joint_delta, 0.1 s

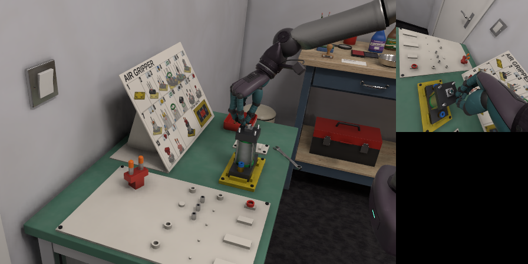R joints 68 28 59 102 12 43 -66, 513 -63 149, 0 0 -100, 73 68 0, 2, tips 15 37 124, 24 53 125, 6 55 125, -9 40 63, -21 39 57. Torso joints 634. Base. Camera 344 881 588, 27 -85 -46, -94 -33 6

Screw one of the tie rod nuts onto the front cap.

R470414451560531394653499t501506498i499497499m500495498r500500498l501501497 B500500500
